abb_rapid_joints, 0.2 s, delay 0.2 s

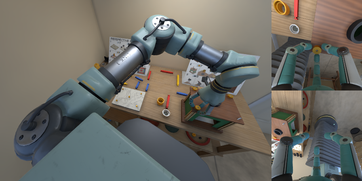R joints 4 124 -8 108 -68 89 -19, 336 -428 322, 0 29 -96, -100 0 0, 49, tips 0 -33 147, 28 16 147, -28 16 146. L joints 106 -2 -107 85 -98 88 24, 465 -89 181, 0 0 -100, 85 -52 0, 32, tips 0 24 147, 21 -12 147, -21 -12 147. Torso joints 329. Base. Head 35 50. Camera 88 41 599, 52 37 -77, 57 -82 0
T_ROB_R: MoveAbsJ [3.8,123.7,-7.5,108.2,-67.5,89.0,-18.9], vmax, fine, tool0;
T_ROB_R: g_MoveTo 49.2;
T_ROB_R: Set_thumb [0.0,-32.6,146.8];
T_ROB_R: Set_index [28.3,16.4,146.6];
T_ROB_R: Set_middle [-28.3,16.2,146.3];
T_ROB_L: MoveAbsJ [105.8,-1.7,-107.3,84.6,-97.8,88.4,24.0], vmax, fine, tool0;
T_ROB_L: g_MoveTo 32.1;
T_ROB_L: Set_thumb [0.0,24.2,147.0];
T_ROB_L: Set_index [20.8,-11.9,147.0];
T_ROB_L: Set_middle [-21.0,-11.7,146.6];
Set_torso [329.3];
Set_base [0.0,0.0,0.0];
Set_head [35.0,50.1];

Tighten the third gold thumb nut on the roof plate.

T_ROB_R: g_MoveTo 49.4;
T_ROB_R: Set_thumb [0.0,-32.0,146.8];
T_ROB_R: Set_index [27.9,16.1,146.5];
T_ROB_R: Set_middle [-28.4,16.2,146.3];
T_ROB_L: MoveAbsJ [104.3,-1.1,-105.0,84.9,-101.1,91.0,89.4], vmax, fine, tool0;
T_ROB_L: Set_index [20.8,-11.8,147.0];
T_ROB_L: Set_middle [-21.1,-11.7,146.6];
Set_base [-0.1,0.1,0.0];
